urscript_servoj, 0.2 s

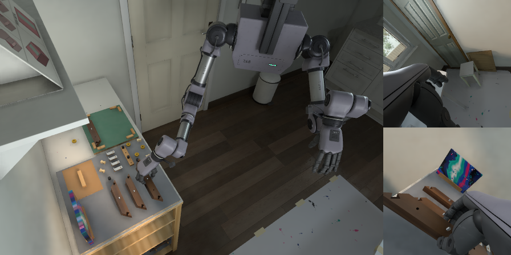R joints 14 12 70 -21 -59 57, 533 -452 89, 2 -3 -100, 64 -77 4, 26, tips 14 26 124, 22 67 125, 5 67 125, -12 42 56, -28 39 51. L joints 35 16 118 -162 115 -172, 520 209 436, 0 0 -100, -100 0 0, 96, tips 15 12 123, 26 -105 124, 5 -106 125, -16 -106 122, -40 -102 103. Torso joints 709. Base. Camera 1115 -234 1142, -68 -4 -73, -14 99 8
servoj([0.2362, 0.2082, 1.2137, -0.3615, -1.0232, 0.9947]) # right
rq_move(187) # right
set_thumb([0.014, 0.026, 0.124]) # right
set_index([0.022, 0.067, 0.125]) # right
set_middle([0.005, 0.067, 0.125]) # right
set_ring([-0.012, 0.042, 0.056]) # right
set_little([-0.028, 0.039, 0.051]) # right
servoj([0.6102, 0.2833, 2.0655, -2.8281, 2.0088, -2.9946]) # left
rq_move(0) # left
set_thumb([0.015, 0.012, 0.123]) # left
set_index([0.026, -0.105, 0.124]) # left
set_middle([0.005, -0.106, 0.125]) # left
set_ring([-0.016, -0.106, 0.122]) # left
set_little([-0.040, -0.102, 0.103]) # left
set_torso([0.709])
set_base([0.000, 0.000, 0.0000])

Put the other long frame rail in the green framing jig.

servoj([0.2306, 0.2129, 1.2199, -0.3579, -1.0254, 0.9932]) # right
rq_move(226) # right
set_thumb([0.020, 0.062, 0.109]) # right
set_index([0.020, 0.047, 0.118]) # right
set_middle([0.005, 0.048, 0.117]) # right
set_ring([-0.012, 0.042, 0.057]) # right
set_little([-0.027, 0.039, 0.052]) # right
servoj([0.6051, 0.2795, 2.0711, -2.8304, 2.0113, -2.9931]) # left
set_base([-0.007, -0.006, -0.0191])
